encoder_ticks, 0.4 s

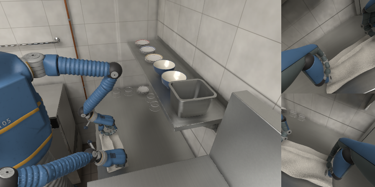R joints 65 -14 60 63 34 26 -104, 504 373 880, -11 18 -98, 67 74 7, 0, tips 28 60 176, 34 83 177, 11 72 101, -18 69 90. L joints 82 43 1 126 0 83 6, 280 551 877, 5 6 -100, -67 -73 -8, 0, tips 30 -60 176, 37 -85 178, 11 -72 101, -18 -69 90. Torso joints 563. Camera 1019 -175 2003, -42 70 -58, 86 52 0
2785,1893,2733,2767,2433,2340,862,0,28,60,176,34,83,177,11,72,101,-18,69,90,2983,2535,2063,3478,2051,2994,2119,0,30,-60,176,37,-85,178,11,-72,101,-18,-69,90,563

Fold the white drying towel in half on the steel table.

2761,1876,2729,2711,2420,2310,863,0,31,76,168,37,69,169,11,71,102,-18,69,90,2977,2532,2067,3455,2054,2976,2119,0,32,-77,168,37,-70,170,11,-72,101,-18,-69,90,563
